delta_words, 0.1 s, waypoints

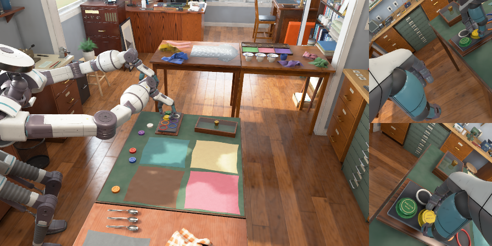R -116 1001 1622, -1 100 0, 99 1 -16, 30, tips 22 30 153, 30 81 155, 6 80 154. L -259 924 1884, 0 100 1, -99 0 15, 54, tips 22 -21 154, 30 -95 155, 6 -96 154. Base. Camera 1849, 0 55 84, 100 0 0

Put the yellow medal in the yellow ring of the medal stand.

R left 1 tipaway 1 close 1t500499500i500501500m500501500 L right 0 ccw 1 open 1t500500500i500500500m500500500
